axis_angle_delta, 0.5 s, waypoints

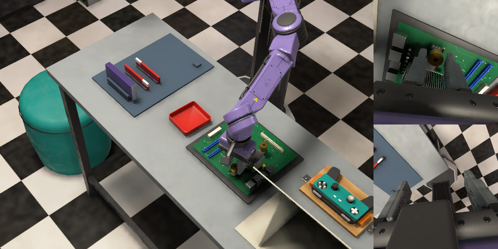R 544 -41 333, 0 0 -100, 0 -100 0, 94. L 357 770 71, 0 0 -100, 61 -79 0, 32. Base. Camera 733 1596 1325, -17 -62 -76, -96 27 0

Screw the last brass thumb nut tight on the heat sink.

right position: 0.0 0.0 0.0
left position: 0.1 0.0 -0.1; rotation: 0.00 0.00 1.00 38.8
base: 0.0 0.0 0.0
